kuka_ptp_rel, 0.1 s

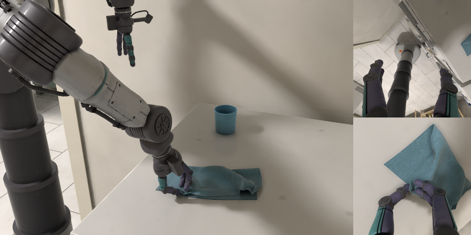R joints 75 79 58 99 67 25 -162, 284 -353 13, 33 10 -94, 90 26 35, 5, tips 0 -8 96, 8 9 97, -8 9 97. L joints 106 1 74 97 105 73 2, 271 -52 195, 0 0 -100, 0 -100 0, 83, tips 0 50 96, 8 -49 97, -8 -49 97. Torso joints 436. Camera 83 -926 456, 30 85 -43, 94 -35 -4

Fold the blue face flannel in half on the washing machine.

R: PTP_REL {A1 -0.04, A2 -0.24, A3 0.01, A4 -0.15, A5 -0.03, A6 -0.02, A7 0.16}
R: GRIP(0.3)
R: SET_thumb({thumb_x 0.0, thumb_y 1.8, thumb_z 0.5})
R: SET_index({index_x 0.0, index_y -2.1, index_z 0.0})
R: SET_middle({middle_x 0.0, middle_y -1.1, middle_z 0.0})
